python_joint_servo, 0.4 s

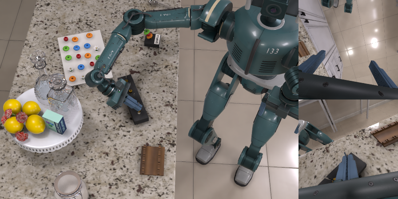R joints 86 58 -93 66 -35 92 -100, 483 -297 71, -22 79 -57, 96 27 0, 2. L joints 135 35 -98 77 -57 115 -133, 434 207 353, 0 0 -100, 0 100 0, 110. Torso joints 376. Base. Camera 1266 259 1526, -48 -31 -83, -55 84 0
right.servo_j([1.499, 1.017, -1.616, 1.152, -0.612, 1.613, -1.741])
right.gripper.move(0.002)
left.servo_j([2.356, 0.609, -1.709, 1.340, -0.990, 2.012, -2.322])
left.gripper.move(0.110)
torso.move(0.376)
base.move(0.000, 0.000, 0.000)

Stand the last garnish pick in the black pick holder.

right.servo_j([1.477, 1.014, -1.617, 1.145, -0.616, 1.603, -1.762])
right.gripper.move(0.000)
